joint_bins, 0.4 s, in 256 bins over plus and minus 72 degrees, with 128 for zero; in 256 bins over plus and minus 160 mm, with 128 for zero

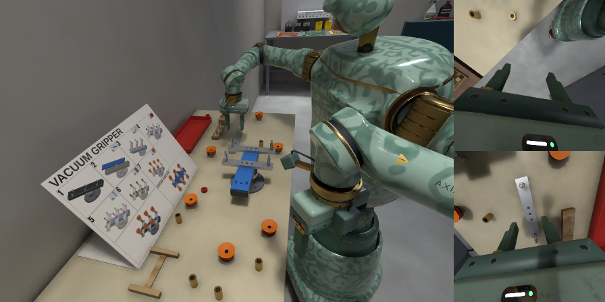R joints 103 70 -99 128 -124 103 -39, 391 -296 83, 0 0 -100, 91 -41 0, 48. L joints 117 82 -92 129 145 -124 13, 362 356 182, 0 -1 -100, -98 -22 0, 74. Torso joints 284. Base. Camera 545 597 566, -10 -83 -55, -98 17 -7

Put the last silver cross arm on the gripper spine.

120 128 125 127 123 119 131 112 128 128 128 128 128 128 128 172 128 128 128 128
